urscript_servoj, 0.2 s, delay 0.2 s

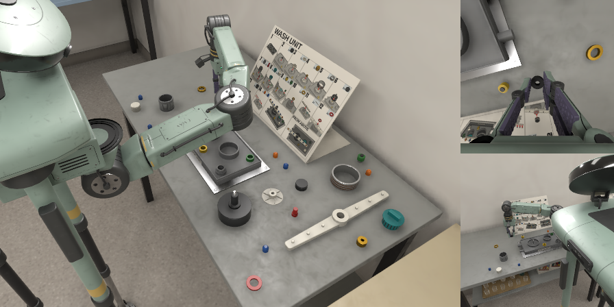R joints 11 101 -82 83 -80 99 -92, 716 299 73, 1 0 -100, 26 96 0, 22. Torso joints 616. Base. Camera 189 -690 824, 36 63 -69, 87 -50 0
servoj([0.1885, 1.7636, -1.4379, 1.4402, -1.4017, 1.7214, -1.5976])
rq_move(208)
set_torso([0.616])
set_base([0.000, 0.000, 0.0000])

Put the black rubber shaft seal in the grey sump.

servoj([0.4195, 1.8114, -1.3473, 1.7565, -1.2909, 1.7388, -1.4870])
rq_move(224)
set_torso([0.617])
set_base([0.000, 0.000, 0.0001])
